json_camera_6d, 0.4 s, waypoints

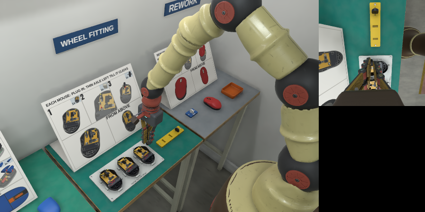R -46 140 1106, -8 74 67, 73 50 -47, 6. Base. Camera 910, 8 -75 -66
{"arm": {"position": [-0.046, 0.140, 1.106], "rotation": [0.681, -0.450, 0.579, 0.729, 0.497, -0.471], "gripper": 0.006}, "base": [0.000, 0.000, 0.000]}

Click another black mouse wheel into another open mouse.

{"arm": {"position": [-0.094, 0.166, 1.071], "rotation": [0.002, -0.665, 0.747, 0.997, 0.064, 0.054], "gripper": 0.000}, "base": [0.000, 0.000, 0.000]}
